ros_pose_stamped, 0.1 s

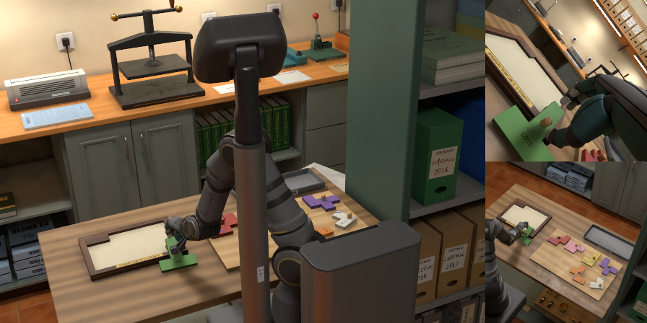R 491 157 927, 39 2 -92, 91 17 39, 41, tips 12 13 104, 18 66 105, 3 67 105. Base. Camera -908 513 1851, 83 -34 -44, -39 -92 -5
pose: {position: {x: 0.4910, y: 0.1569, z: 0.9267}, orientation: {x: 0.630, y: 0.751, z: 0.134, w: 0.147}}
gripper: {position: 0.0414}
thumb: {thumb_x: 0.0122, thumb_y: 0.0125, thumb_z: 0.1042}
index: {index_x: 0.0178, index_y: 0.0663, index_z: 0.1054}
middle: {middle_x: 0.0033, middle_y: 0.0668, middle_z: 0.1050}
base: {forward: 0.0000, left: 0.0000, turn_left: 0.000}

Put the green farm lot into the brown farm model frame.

pose: {position: {x: 0.4928, y: 0.1572, z: 0.9243}, orientation: {x: 0.630, y: 0.751, z: 0.133, w: 0.147}}
gripper: {position: 0.0401}
thumb: {thumb_x: 0.0132, thumb_y: 0.0145, thumb_z: 0.1042}
index: {index_x: 0.0178, index_y: 0.0653, index_z: 0.1054}
middle: {middle_x: 0.0034, middle_y: 0.0669, middle_z: 0.1050}
